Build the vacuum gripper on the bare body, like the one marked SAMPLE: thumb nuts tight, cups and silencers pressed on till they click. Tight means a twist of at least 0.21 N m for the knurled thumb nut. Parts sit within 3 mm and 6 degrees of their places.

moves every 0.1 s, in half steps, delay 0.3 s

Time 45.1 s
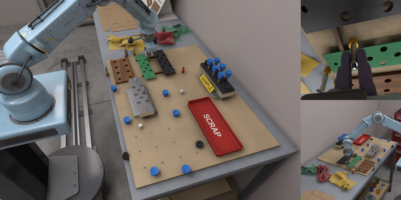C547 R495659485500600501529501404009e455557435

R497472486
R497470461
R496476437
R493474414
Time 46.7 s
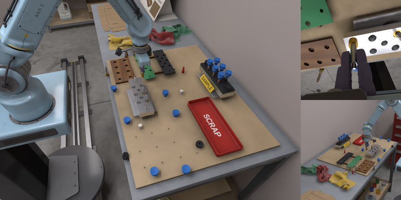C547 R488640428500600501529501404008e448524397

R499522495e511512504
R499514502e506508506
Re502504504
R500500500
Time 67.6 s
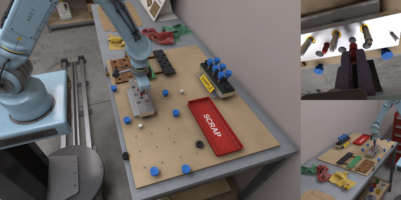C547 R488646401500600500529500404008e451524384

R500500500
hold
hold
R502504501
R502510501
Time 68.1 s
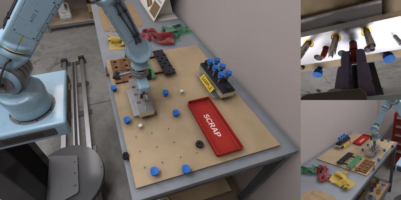C547 R488648401500600500529500404008e453525385

R502512501
R500510500
R500512500
R500516500
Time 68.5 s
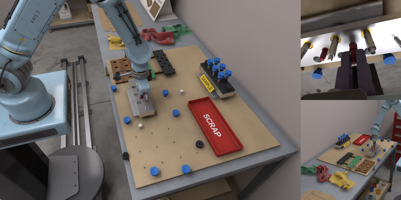C547 R489650401500600500529500404008e453526386

R502514501
R502510501
R502510501
R502506501
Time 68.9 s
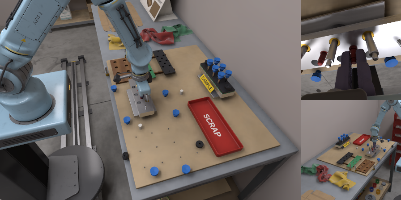C547 R488652401500600500529500404008e455528386

hold
hold
R502502501501500498515
R502502501501500498511
R500500500500500500500
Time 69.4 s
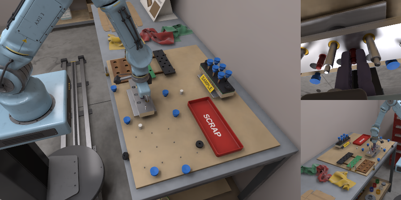C547 R488654401500600500528500404008e456529387

hold
hold
R498498503
R497488505
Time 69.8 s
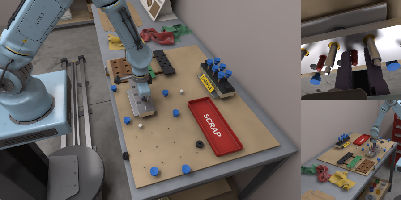C547 R489654401500600500528500404019e456529387

R498474503
R488466512
R472464528
R454474550500500500507
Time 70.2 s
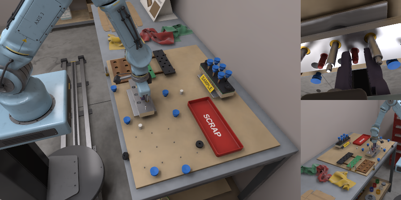C547 R488653402500600500528500404019e455528387

R438492565
R426506577
R421508579
R422510577
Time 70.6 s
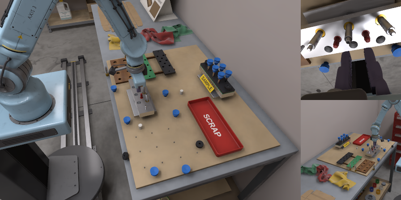C547 R483646408500600500528500404019e448523390

R423512578
R422510580
R420506580
R419504578
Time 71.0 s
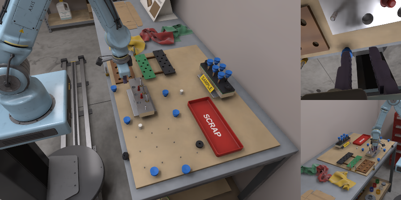C547 R468647422500600500528500404026e441521405

R423508575
R428508571
R436508564
R453506549
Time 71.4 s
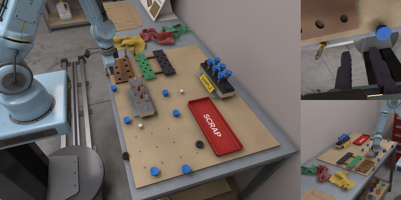C547 R449649441500600500528500404026e431521420

R470506535
R483506520
hold
hold
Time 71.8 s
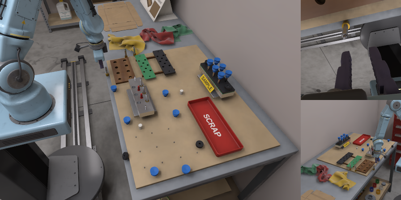C547 R435651455500600500528500404026e421523431

hold
R506512501500500500496
R515524502
R521532503
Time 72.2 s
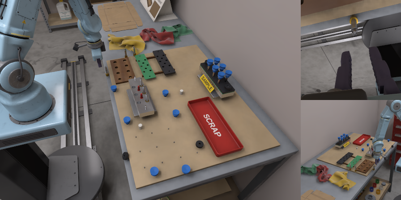C547 R433651458500600500528500404026e420523433

R523534504
R521532503
R516528500
R510520499
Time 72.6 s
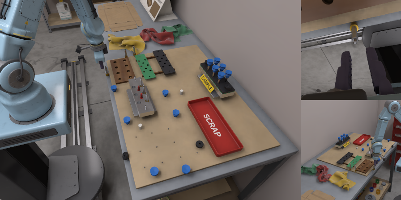C547 R436656458500600500528500404022e423527436

R504514498
R502506497
hold
R500500500500500500478
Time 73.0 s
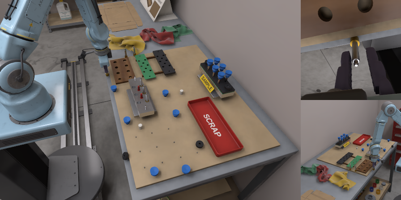C547 R439662458500600500528500404022e427532439

hold
hold
hold
hold
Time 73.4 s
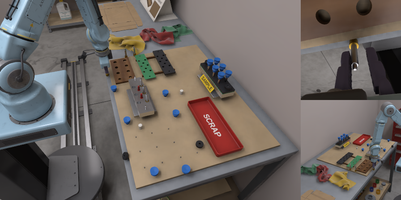C547 R440663458500600500528500404019e428533439

hold
R500496500
R503482499
R506466494
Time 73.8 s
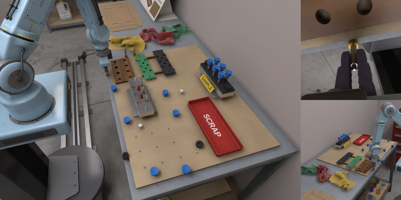C547 R439663458500600500528500404008e428533439

R515456479
R530450462
R543442444
R547440433e516454410
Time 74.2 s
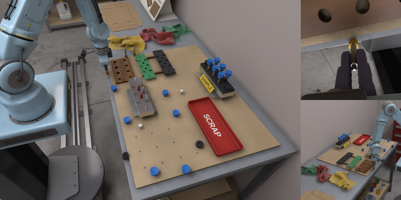C547 R440660458500600500528500404008e427530437

R552448424
R556462417
R561480413
R564494408
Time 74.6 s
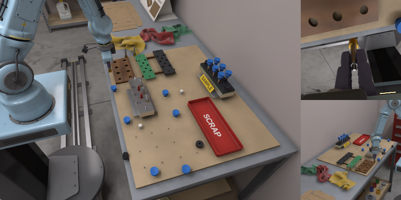C547 R447649448500600500528500404008e429520421

R564502408
R562504411
R566504413
R567506414
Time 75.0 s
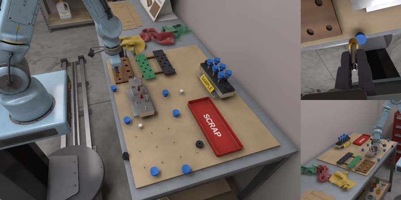C547 R461642428500600500529500404008e435517404

R560504419
R550502427
R543502439
R534502455
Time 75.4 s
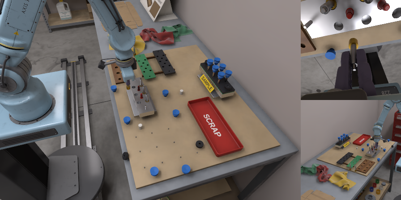C547 R475643408500600500529500404008e443519391

R520508475
R507514488
R501512498
hold
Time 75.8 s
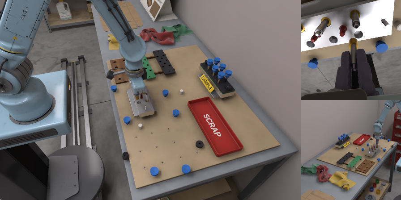C547 R485643395500600500528500404008e447521381

hold
hold
R501502498
R499506497
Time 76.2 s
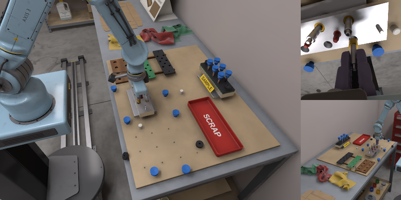C547 R486645394500600500528500404008e449522381

R499510497
R499510497
R500510500
R500512500
R501516498
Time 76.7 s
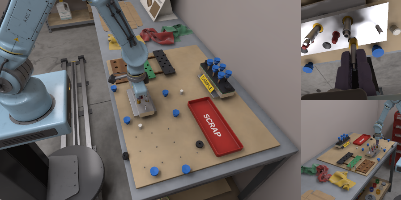C547 R486647393500600500528500404008e450523381

R501512498
R501510498
R501508498
hold
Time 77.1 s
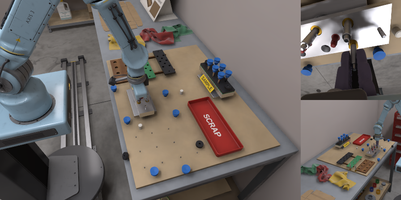C547 R486649394500600500529500404008e452525381

hold
hold
R499502497500500500514
R499502497500500500512
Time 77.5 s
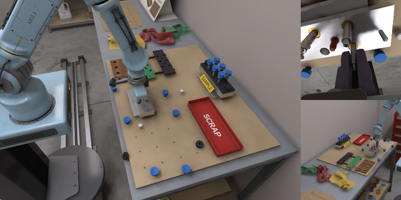C547 R486651394500600500529500404008e453526382

R500500500
hold
R501498503
R499498506
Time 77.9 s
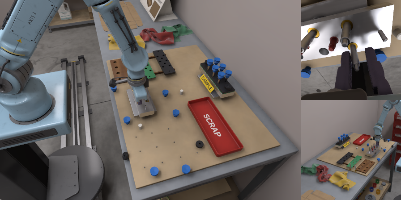C547 R486651393500600501529501404021e453526381

R499490506
R501478503
R498464508
R495452520
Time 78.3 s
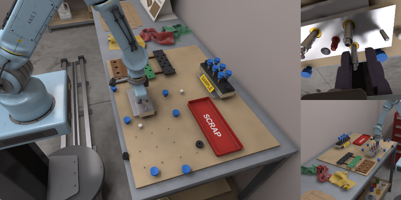C547 R485650394500600500529500404020e453525382

R488458544
R480480572
R474498591499500502505
R471508599
